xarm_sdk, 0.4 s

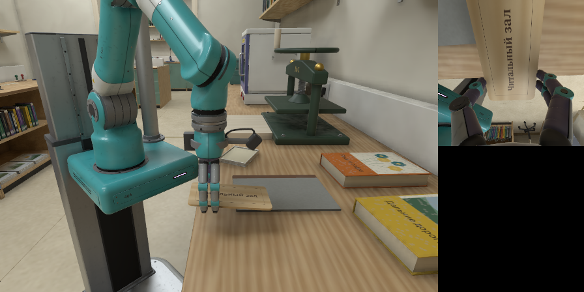R 415 21 69, 0 0 -100, 72 -70 0, 76, tips 0 -46 123, 10 44 124, -10 44 124. Camera 727 -253 317, -68 65 -35, 69 72 -1
arm.set_servo_cartesian([414.9, 21.3, 69.0, 179.8, 0.2, 45.8])
arm.set_gripper_position(606)
arm.move_thumb(0.0, -45.9, 122.6)
arm.move_index(9.7, 44.0, 123.7)
arm.move_middle(-9.7, 44.1, 123.6)

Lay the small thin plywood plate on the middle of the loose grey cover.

arm.set_servo_cartesian([418.7, 121.8, 67.5, 180.3, 0.0, 46.3])
arm.set_gripper_position(487)
arm.move_thumb(0.0, -36.5, 122.8)
arm.move_index(9.7, 37.0, 123.9)
arm.move_middle(-9.7, 37.1, 123.9)
